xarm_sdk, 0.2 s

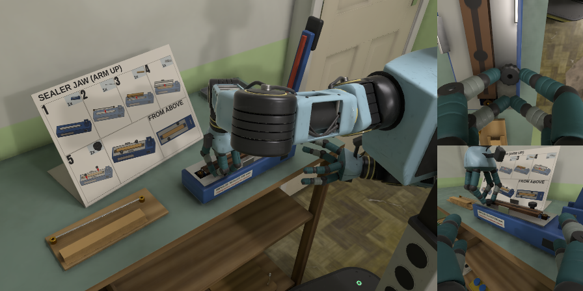R 205 196 92, 56 83 -2, 83 -56 1, 112, tips 19 -66 131, 19 66 131, -19 66 131, -19 -66 131. L 259 423 85, 0 0 -100, -97 -23 0, 20, tips 18 17 131, 19 -19 131, -19 -6 126, -19 6 126. Base. Camera -430 750 757, 71 -33 -62, -39 -92 4
right.set_servo_cartesian([205.4, 195.7, 92.3, 160.0, -89.0, 76.1])
right.set_gripper_position(850)
right.move_thumb(18.6, -65.9, 131.1)
right.move_index(18.6, 65.7, 131.2)
right.move_middle(-18.6, 65.7, 131.2)
right.move_ring(-18.6, -65.8, 131.2)
left.set_servo_cartesian([259.2, 423.1, 85.4, 179.8, 0.2, -76.5])
left.set_gripper_position(150)
left.move_thumb(18.4, 17.1, 130.5)
left.move_index(18.6, -18.7, 130.6)
left.move_middle(-18.6, -6.4, 126.2)
left.move_ring(-18.6, 6.3, 126.1)
base.move(0.0, 0.0, 0.0)

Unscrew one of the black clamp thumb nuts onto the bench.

right.set_servo_cartesian([205.2, 195.7, 92.6, 153.5, -89.1, 82.7])
right.move_thumb(18.6, -65.8, 131.2)
right.move_ring(-18.6, -65.7, 131.2)
left.set_servo_cartesian([252.9, 421.1, 86.8, 179.8, 0.1, -56.2])
left.set_gripper_position(36)
left.move_thumb(18.4, 4.7, 126.5)
left.move_index(18.6, 0.9, 123.8)
left.move_middle(-18.6, -0.4, 124.5)
left.move_ring(-18.6, 0.3, 124.3)
base.move(-0.1, 0.0, 0.0)
